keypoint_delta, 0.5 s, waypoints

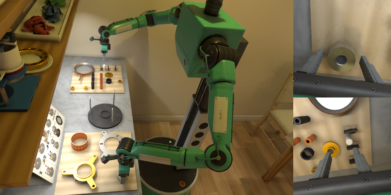R -201 876 1432, 0 100 0, -15 0 99, 46. L 22 973 546, 0 100 0, -8 0 100, 78. Base. Camera 1015, 9 65 76, 99 -14 0

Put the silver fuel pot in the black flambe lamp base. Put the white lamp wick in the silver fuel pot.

R495564522499500502499500502 L499508501501499500501499500 B500500500
